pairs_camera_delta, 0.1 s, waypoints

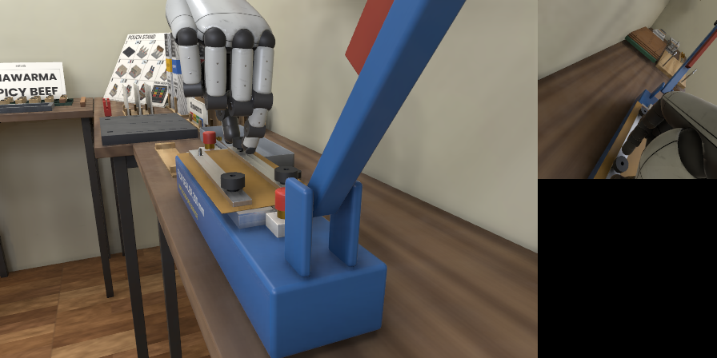R -36 -59 512, 1 95 31, 46 27 -84, 17, tips 21 39 177, 22 95 178, 9 61 101, -14 57 90, -31 56 82. Base. Camera 205, 0 -95 -31

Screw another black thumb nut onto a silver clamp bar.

position x=+0 y=+1 z=+3 rotation rx=-0.1 ry=-4.4 rz=-0.9 grip=-1 thumb thumb_x=+0 thumb_y=+0 thumb_z=+0 index index_x=+1 index_y=-2 index_z=+0 middle middle_x=+0 middle_y=+0 middle_z=+3 ring ring_x=+0 ring_y=+0 ring_z=+4 little little_x=+1 little_y=-1 little_z=+2 | base forward=+0 left=+0 turn_left=+0.0
